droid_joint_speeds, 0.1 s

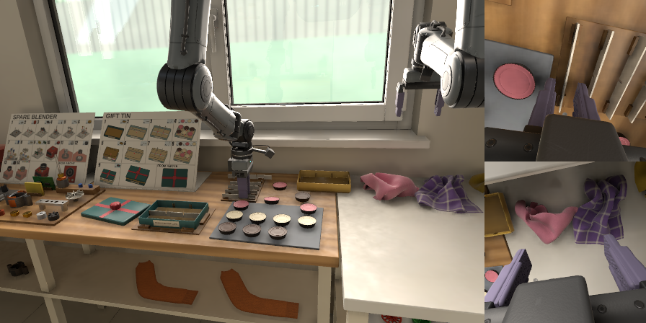R joints -17 1 0 123 8 -96 -8, 361 -262 274, 17 0 -98, 0 -100 0, 94. L joints -20 7 -3 87 -13 -66 107, 271 253 31, 0 0 -100, 100 1 0, 26. Torso joints 758. Base. Camera -700 4 488, 91 24 -33, 23 -97 -6

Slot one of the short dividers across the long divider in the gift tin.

[0.00, 0.00, 0.00, 0.00, 0.00, 0.00, 0.00, 0.00, 0.00, 0.00, -0.02, -0.01, 0.02, 0.01, 0.00, 0.73, 0.000, 0.000, 0.000, 0.00]
